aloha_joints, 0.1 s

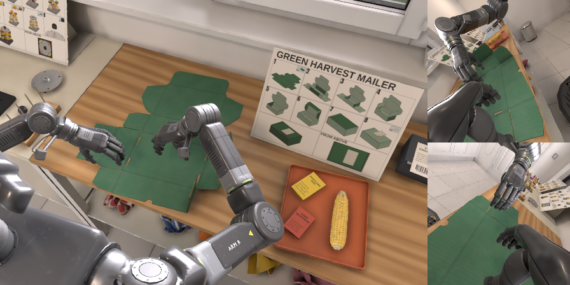R joints 53 26 -51 90 78 -78 -43, 463 -47 829, 0 -1 -100, -1 100 -1, 70, tips 15 4 124, 21 89 126, 4 89 125, -12 90 122, -27 92 108. L joints 32 51 -41 115 82 -62 -37, 383 143 820, 3 -12 -99, -22 97 -13, 71, tips 15 -4 124, 22 -90 125, 4 -89 125, -12 -90 122, -28 -91 108. Torso joints 267. Base. Camera -32 -372 1728, 53 20 -83, 32 -95 -3
[0.559, 0.898, -0.708, 2.009, 1.436, -1.079, -0.644, 0.74, 0.015, -0.004, 0.124, 0.022, -0.090, 0.125, 0.004, -0.089, 0.125, -0.012, -0.090, 0.122, -0.028, -0.091, 0.108, 0.918, 0.456, -0.884, 1.579, 1.361, -1.367, -0.755, 0.73, 0.015, 0.004, 0.124, 0.021, 0.089, 0.126, 0.004, 0.089, 0.125, -0.012, 0.090, 0.122, -0.027, 0.092, 0.108, 0.267, 0.000, 0.000, 0.000]

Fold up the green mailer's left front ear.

[0.451, 0.988, -0.662, 2.023, 1.524, -1.004, -0.763, 0.73, 0.015, -0.004, 0.124, 0.022, -0.090, 0.125, 0.004, -0.089, 0.125, -0.012, -0.090, 0.122, -0.028, -0.091, 0.109, 0.874, 0.441, -0.902, 1.541, 1.329, -1.314, -0.801, 0.73, 0.015, 0.004, 0.125, 0.021, 0.088, 0.126, 0.004, 0.090, 0.125, -0.012, 0.090, 0.122, -0.027, 0.092, 0.108, 0.267, 0.000, 0.000, 0.000]
